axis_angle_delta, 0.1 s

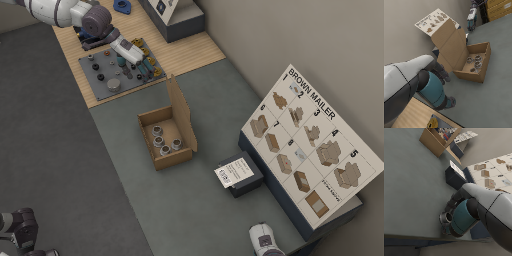R 854 -532 24, 24 3 -97, 31 94 11, 33, tips 20 29 153, 30 83 154, 5 82 154. L 740 205 158, 8 -10 -99, -65 75 -13, 48, tips 21 -23 153, 30 -92 155, 6 -93 155. Base. Camera 488 -785 1201, 26 53 -81, 90 -44 0

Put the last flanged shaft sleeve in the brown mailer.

right position: 0.1 0.0 -0.3; rotation: 0.98 -0.12 0.18 0.3; gripper: 2.5; thumb: 0.2 0.6 0.0; index: 0.0 -0.1 0.0; middle: 0.0 -0.4 0.0
left position: 0.1 0.0 0.0; gripper: 4.9; thumb: 0.0 0.0 0.0; index: 0.0 0.0 0.0; middle: 0.0 0.1 0.0
base: 0.0 0.0 0.0
